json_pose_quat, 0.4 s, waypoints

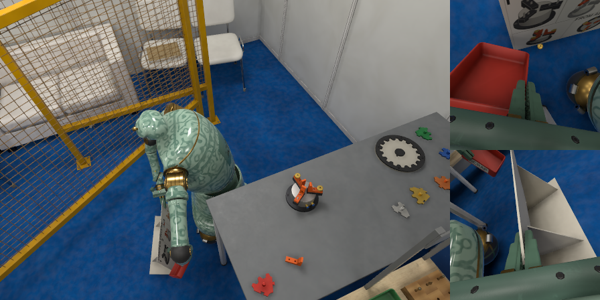R 388 14 273, -9 83 -55, 96 -7 -26, 3. L 262 403 316, 19 -15 -97, -53 -85 3, 3. Base. Camera 0 1022 2093, -4 -62 -79, -99 12 -5
{"right": {"position": [0.388, 0.014, 0.273], "rotation": [0.398, -0.685, -0.553, -0.258], "gripper": 0.003}, "left": {"position": [0.262, 0.403, 0.316], "rotation": [0.049, 0.955, -0.270, 0.112], "gripper": 0.003}, "base": [0.000, 0.000, 0.000]}

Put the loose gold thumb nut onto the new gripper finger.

{"right": {"position": [0.406, 0.001, 0.282], "rotation": [0.401, -0.684, -0.550, -0.262], "gripper": 0.000}, "left": {"position": [0.262, 0.404, 0.316], "rotation": [0.048, 0.955, -0.270, 0.113], "gripper": 0.000}}
